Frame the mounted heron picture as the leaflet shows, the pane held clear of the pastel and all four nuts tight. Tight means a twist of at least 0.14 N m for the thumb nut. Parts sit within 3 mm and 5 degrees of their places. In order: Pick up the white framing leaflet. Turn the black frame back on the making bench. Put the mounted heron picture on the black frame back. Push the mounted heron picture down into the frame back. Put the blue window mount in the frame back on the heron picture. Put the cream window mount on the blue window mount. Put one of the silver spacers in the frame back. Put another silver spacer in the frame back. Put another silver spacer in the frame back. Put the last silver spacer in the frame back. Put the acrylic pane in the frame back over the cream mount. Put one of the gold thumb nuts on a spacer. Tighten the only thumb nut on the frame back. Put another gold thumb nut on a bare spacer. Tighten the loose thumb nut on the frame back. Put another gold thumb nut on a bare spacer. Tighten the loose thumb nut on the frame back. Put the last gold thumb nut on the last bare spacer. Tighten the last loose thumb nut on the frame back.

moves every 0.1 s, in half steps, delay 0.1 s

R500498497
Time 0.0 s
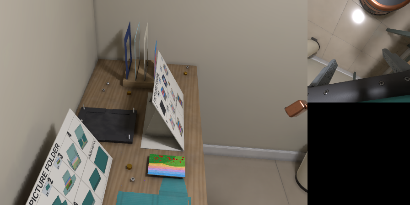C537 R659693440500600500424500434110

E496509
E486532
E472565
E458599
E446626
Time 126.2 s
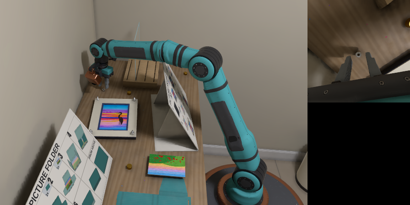C537 R445741596501600501588500453034

R502530499
hold
hold
R503498501500500500466
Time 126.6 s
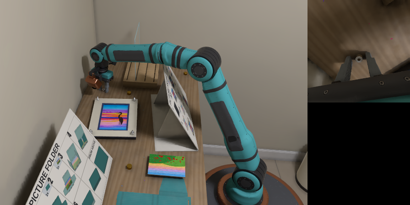C537 R445747596501600501588500453034

hold
hold
hold
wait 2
R503470496
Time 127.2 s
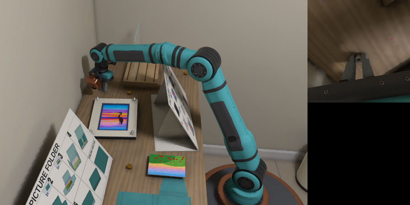C537 R445747596501600501588500453015

R504442491
R507408471499494503500
R511390444499486503500
R502392410501480502500
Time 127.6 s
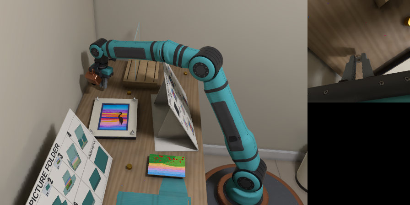C537 R445738594500600501589500454015

R491406386500478500500
R478440378500480500500
R473476385499482498500
R478512416
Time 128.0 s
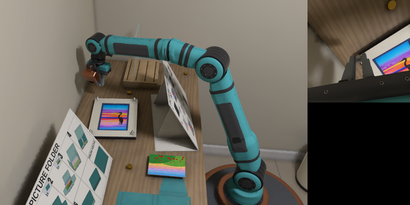C537 R443724576500600502594501465015

R487536452
R495534480
R500522494
R501508497
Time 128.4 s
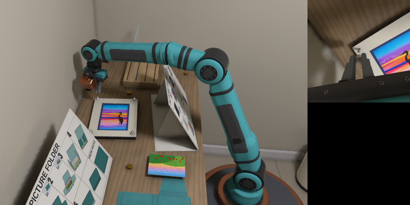C537 R440729568500600501595500468015

hold
hold
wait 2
R504498501
R504502501
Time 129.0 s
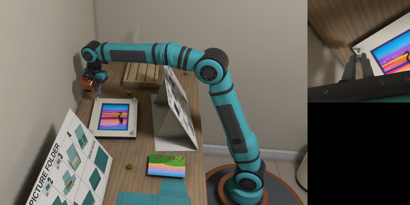C537 R440730568500600501595500468015

R505506503
R503510503
R504512505
R505512503
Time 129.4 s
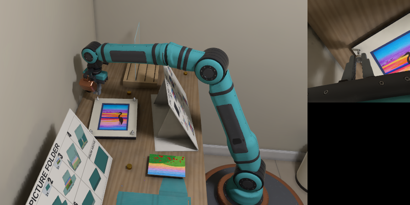C537 R441731568500600501595500468015

R505510503
R504510501
R503510501
R501510502
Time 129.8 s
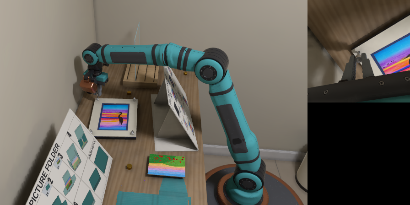C537 R441734569500600501595500468015

R501510502
R503510501
R502510499
R502510499
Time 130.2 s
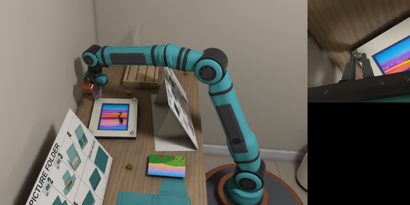C537 R441736569500600501595500468015

R502514499
R504512499
R504510499
R502510499
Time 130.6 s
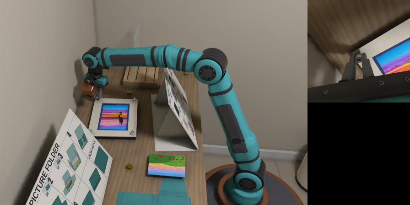C537 R441738569500600501595500468015

R502510499
R502510499
R504508499
hold
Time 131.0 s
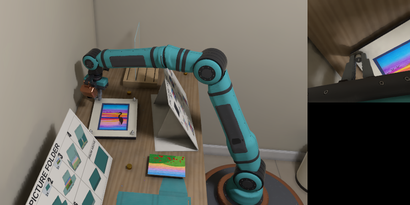C537 R441740569500600501595500468015

hold
hold
R502496499500500500515
R502496499500500500512
hold
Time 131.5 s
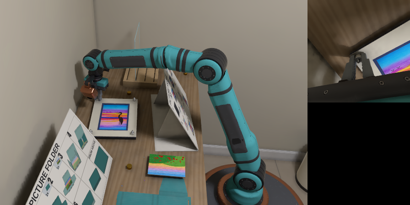C537 R441741569500600501595500468023

hold
hold
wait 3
R503468501
R504438501501502502500
